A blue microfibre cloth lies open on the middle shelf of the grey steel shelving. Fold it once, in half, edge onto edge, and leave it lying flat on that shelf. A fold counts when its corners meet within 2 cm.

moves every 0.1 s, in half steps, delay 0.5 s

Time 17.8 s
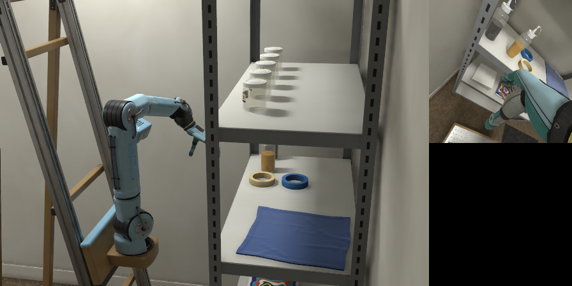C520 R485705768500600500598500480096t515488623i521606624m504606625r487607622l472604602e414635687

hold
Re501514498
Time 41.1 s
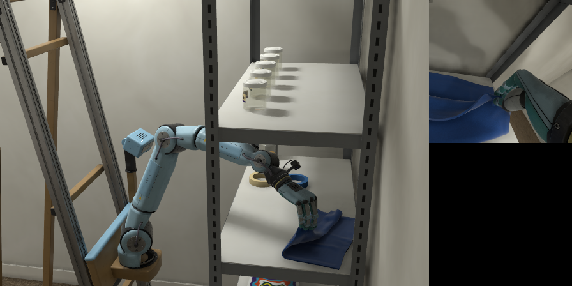C520 R570696595524593471558462428001t513537625i521553626m504553627r487547622l472548609e461656683

hold
hold
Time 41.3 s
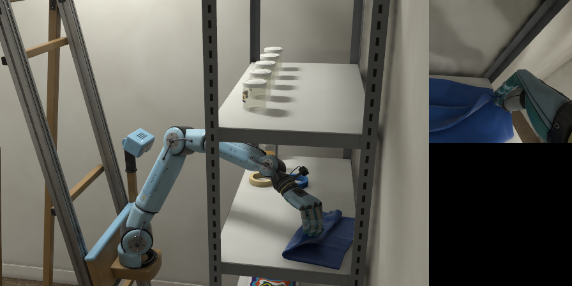C520 R574699592523591465551458425001t513537625i521553626m504553627r487547622l472548609e469660687

R500500500
hold
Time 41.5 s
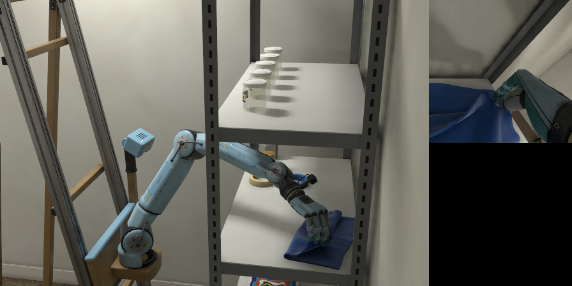C520 R578704588522589461545455423001t513537625i521553626m504553627r487547622l472548609e477664689

hold
hold
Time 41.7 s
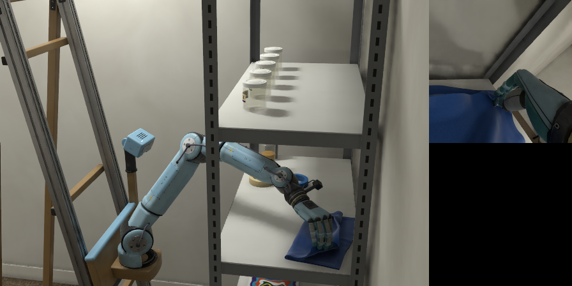C520 R580706587522589460543454422001t513537625i521553626m504553627r487547622l472548609e482668689

R498484499
R500472500
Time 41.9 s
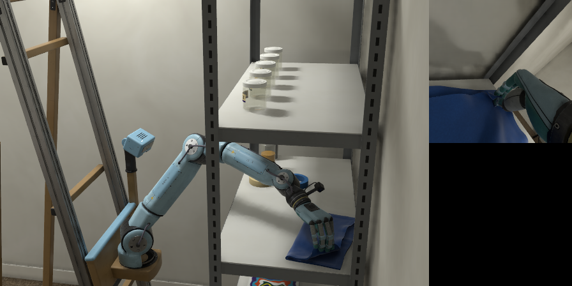C520 R581708586522588459541453422001t513537625i521553626m504553627r487547622l472548609e483669690

R501464498
R504470498
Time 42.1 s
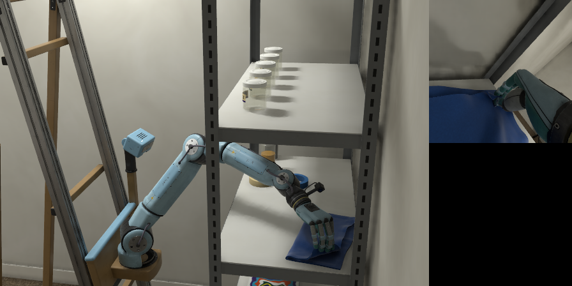C520 R581708586522588459541453422001t513537625i521553626m504553627r487547622l472548609e483669690

R505488496
R505506496
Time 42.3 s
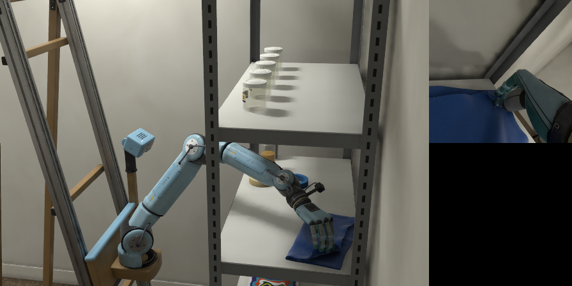C520 R581708586522588459541453422001t513537625i521553626m504553627r487547622l472548609e483669690

R505522496
R504526498
